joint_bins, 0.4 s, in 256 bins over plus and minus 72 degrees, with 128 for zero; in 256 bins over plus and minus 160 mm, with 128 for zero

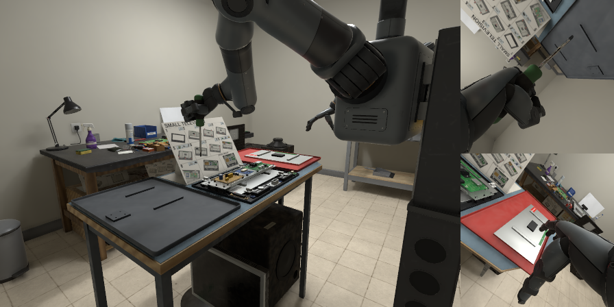R joints 79 120 -103 114 109 -29 -13, 469 -515 183, 0 0 -100, 98 21 0, 96, tips 17 -26 116, 31 121 114, 6 122 115, -20 122 111. L joints -50 126 34 136 24 -74 20, 524 368 317, 35 92 -20, -83 40 38, 0, tips 23 -36 94, 25 -44 66, 6 -36 65, -13 -36 61. Torso joints 728. Base. Camera -163 804 370, 70 -68 -22, -70 -72 -1

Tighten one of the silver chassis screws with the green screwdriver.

128 128 128 128 128 128 128 255 128 128 128 128 128 128 128 128 128 128 128 128 130 104 121 130 105 158 107 0 128 128 128 128 128 128 128 124 133 128 127 127 128 128 128 128
